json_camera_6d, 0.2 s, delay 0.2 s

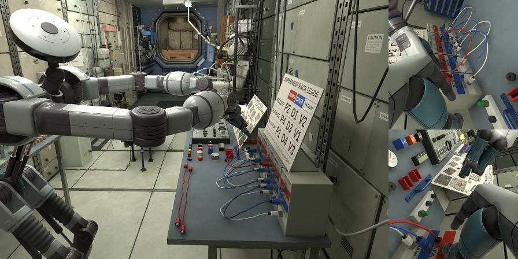R 268 14 1356, 65 73 21, 4 -31 95, 16, tips 21 32 153, 23 84 155, 9 54 93. L 202 -51 1501, 65 69 31, -11 -32 94, 15, tips 22 -34 153, 23 -83 155, 9 -54 93. Base. Camera 653, -1 -95 -32
{"right": {"position": [0.268, 0.014, 1.356], "rotation": [-0.762, 0.606, 0.229, 0.040, -0.309, 0.950], "gripper": 0.016, "thumb": [0.021, 0.032, 0.153], "index": [0.023, 0.084, 0.155], "middle": [0.009, 0.054, 0.093]}, "left": {"position": [0.202, -0.051, 1.501], "rotation": [-0.750, 0.648, 0.133, -0.109, -0.319, 0.941], "gripper": 0.015, "thumb": [0.022, -0.034, 0.153], "index": [0.023, -0.083, 0.155], "middle": [0.009, -0.054, 0.093]}, "base": [0.000, 0.000, 0.000]}

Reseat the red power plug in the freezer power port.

{"right": {"position": [0.274, 0.022, 1.359], "rotation": [-0.757, 0.610, 0.235, 0.040, -0.316, 0.948], "gripper": 0.017, "thumb": [0.021, 0.032, 0.153], "index": [0.023, 0.083, 0.155], "middle": [0.009, 0.054, 0.093]}, "left": {"position": [0.201, -0.051, 1.500], "rotation": [-0.750, 0.648, 0.133, -0.109, -0.320, 0.941], "gripper": 0.014, "thumb": [0.021, -0.033, 0.153], "index": [0.023, -0.083, 0.154], "middle": [0.009, -0.054, 0.092]}, "base": [0.000, 0.000, 0.000]}
